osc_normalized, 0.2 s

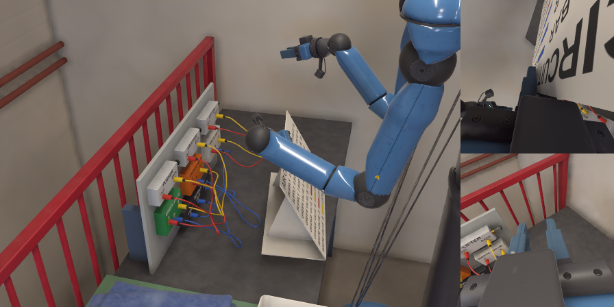R 484 -430 472, 83 -44 -35, -47 -88 0, 28. L 415 -47 317, -21 -80 -56, 86 12 -49, 7. Base. Camera 194 1325 1157, 24 -82 -53, -96 -26 -3

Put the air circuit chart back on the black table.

[0.000, 0.000, 0.000, 0.000, 0.000, 0.000, 0.40, -0.004, -0.287, -0.136, 0.001, 0.003, -0.114, 1.00, 0.000, 0.000, 0.000]
